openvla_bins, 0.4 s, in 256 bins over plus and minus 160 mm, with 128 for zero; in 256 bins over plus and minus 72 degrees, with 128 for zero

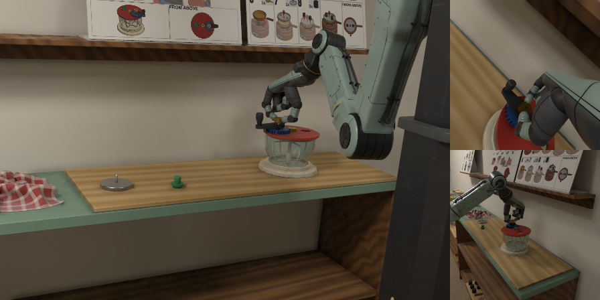R 155 -78 1632, -9 96 25, -66 -25 71, 11, tips 22 35 129, 24 76 131, 8 54 75, -13 52 67. Camera 1303, 7 -96 -25

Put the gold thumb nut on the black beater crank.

129 129 127 124 185 142 0 128 130 127 128 127 128 128 128 128 128 128 128
